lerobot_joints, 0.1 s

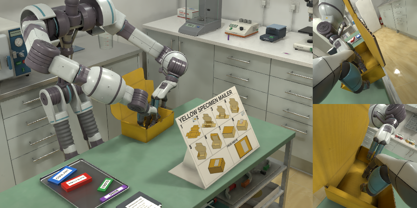R joints 109 32 -123 90 -39 44 111, 618 -34 906, -18 0 -98, -13 99 3, 20, tips 22 38 153, 30 78 154, 6 79 155. L joints 49 42 -41 109 79 -73 -38, 588 101 930, 1 -6 -100, -13 99 -6, 29, tips 22 -36 152, 30 -85 154, 5 -86 154. Torso joints 529. Base. Camera 1962 -1328 1905, -63 65 -42, 72 69 -2
{"right_j1.pos": 108.5, "right_j2.pos": 32.2, "right_j3.pos": -123.0, "right_j4.pos": 90.2, "right_j5.pos": -38.8, "right_j6.pos": 43.9, "right_j7.pos": 110.8, "right_grip.pos": 17, "right_thumb_x.pos": 21.6, "right_thumb_y.pos": 37.8, "right_thumb_z.pos": 153.1, "right_index_x.pos": 29.7, "right_index_y.pos": 78.3, "right_index_z.pos": 154.4, "right_middle_x.pos": 5.7, "right_middle_y.pos": 78.9, "right_middle_z.pos": 154.6, "left_j1.pos": 49.3, "left_j2.pos": 42.0, "left_j3.pos": -40.6, "left_j4.pos": 109.2, "left_j5.pos": 79.1, "left_j6.pos": -72.6, "left_j7.pos": -38.5, "left_grip.pos": 24, "left_thumb_x.pos": 22.1, "left_thumb_y.pos": -35.9, "left_thumb_z.pos": 152.3, "left_index_x.pos": 30.1, "left_index_y.pos": -84.9, "left_index_z.pos": 154.3, "left_middle_x.pos": 5.5, "left_middle_y.pos": -85.6, "left_middle_z.pos": 153.9, "t1.pos": 529.3, "forward.pos": 0.0, "left.pos": 0.0, "turn_left.pos": 0.0}

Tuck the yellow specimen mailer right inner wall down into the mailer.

{"right_j1.pos": 108.2, "right_j2.pos": 31.6, "right_j3.pos": -123.4, "right_j4.pos": 89.5, "right_j5.pos": -38.8, "right_j6.pos": 44.2, "right_j7.pos": 111.1, "right_grip.pos": 21, "right_thumb_x.pos": 21.4, "right_thumb_y.pos": 37.4, "right_thumb_z.pos": 153.7, "right_index_x.pos": 29.6, "right_index_y.pos": 78.1, "right_index_z.pos": 155.0, "right_middle_x.pos": 4.8, "right_middle_y.pos": 87.1, "right_middle_z.pos": 158.7, "left_j1.pos": 49.6, "left_j2.pos": 42.1, "left_j3.pos": -40.8, "left_j4.pos": 109.1, "left_j5.pos": 78.8, "left_j6.pos": -73.0, "left_j7.pos": -38.4, "left_grip.pos": 22, "left_thumb_x.pos": 22.1, "left_thumb_y.pos": -36.9, "left_thumb_z.pos": 152.3, "left_index_x.pos": 30.0, "left_index_y.pos": -82.5, "left_index_z.pos": 154.0, "left_middle_x.pos": 5.5, "left_middle_y.pos": -84.0, "left_middle_z.pos": 153.9, "t1.pos": 528.7, "forward.pos": 0.1, "left.pos": 0.1, "turn_left.pos": 0.0}
